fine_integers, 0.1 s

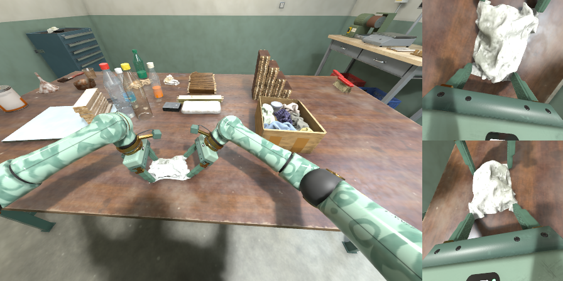R 519 108 816, -22 68 -69, 95 31 0, 86. L 493 240 815, 5 -22 -97, -98 -22 0, 87. Camera 199 4 1258, 72 4 -70, 6 -100 0
51887,10834,81630,-14264,-19586,-6039,8619,49336,23956,81498,23316,-18672,2646,8666

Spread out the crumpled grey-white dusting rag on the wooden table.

52393,9361,81192,-14650,-19527,-6003,9518,49265,24031,80939,23329,-18661,2489,9466
